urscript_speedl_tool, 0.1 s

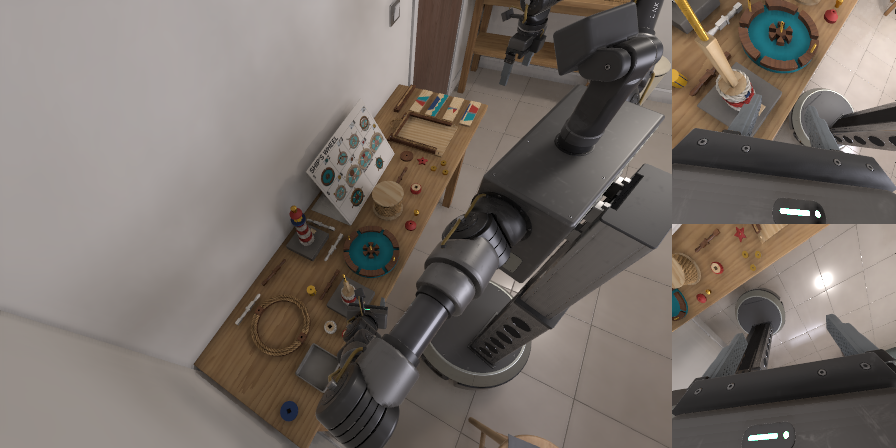R 460 668 926, 0 100 0, 73 0 68, 110. L -28 991 337, 11 72 69, 99 0 -16, 60. Base. Camera 1118, -12 84 53, 99 14 0

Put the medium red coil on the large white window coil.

speedl(in_tool([0.000, 0.000, 0.000, 0.00, 0.00, 0.00]), a=5) # right
rq_move(0) # right
speedl(in_tool([0.051, 0.107, 0.116, 0.05, -0.11, -0.04]), a=5) # left
rq_move(116) # left
set_base([0.000, 0.000, 0.00])
